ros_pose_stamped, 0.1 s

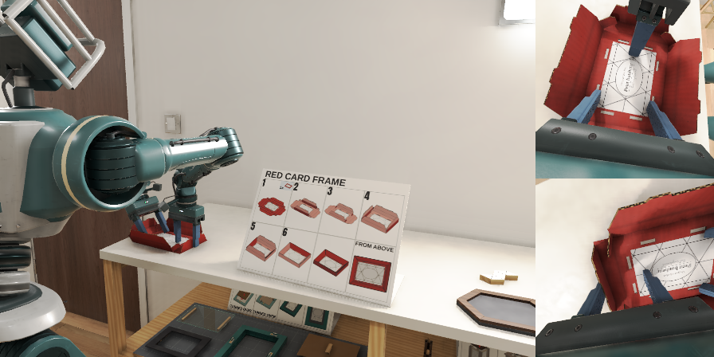R 488 -17 815, 0 2 -100, -1 100 2, 62. L 486 117 817, 1 -54 -84, -100 -1 0, 80. Base. Camera -460 -854 1287, 85 48 -21, 50 -87 1
right_pose: {position: {x: 0.4875, y: -0.0169, z: 0.8152}, orientation: {x: -0.007, y: 1.000, z: 0.012, w: 0.002}}
right_gripper: {position: 0.0622}
left_pose: {position: {x: 0.4861, y: 0.1168, z: 0.8169}, orientation: {x: 0.682, y: -0.675, z: 0.200, w: 0.198}}
left_gripper: {position: 0.0801}
base: {forward: 0.0000, left: 0.0000, turn_left: 0.000}

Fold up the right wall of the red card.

right_pose: {position: {x: 0.4873, y: -0.0101, z: 0.8202}, orientation: {x: -0.009, y: 1.000, z: 0.020, w: 0.001}}
right_gripper: {position: 0.0603}
left_pose: {position: {x: 0.4859, y: 0.1163, z: 0.8013}, orientation: {x: 0.683, y: -0.677, z: 0.196, w: 0.194}}
left_gripper: {position: 0.0800}
base: {forward: 0.0001, left: 0.0001, turn_left: 0.000}
